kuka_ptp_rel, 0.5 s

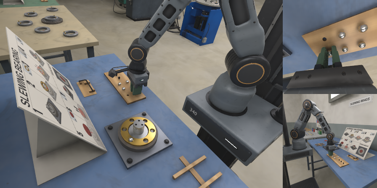R joints 45 26 124 -1 30 -34, 318 -263 23, 0 -1 -100, -18 -98 1, 15. Torso joints 505. Base. Camera 652 214 482, -47 -61 -63, -83 55 8

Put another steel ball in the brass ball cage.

PTP_REL {A1 -4.34, A2 -5.95, A3 -0.52, A4 0.30, A5 6.52, A6 6.21}
GRIP(9.2)
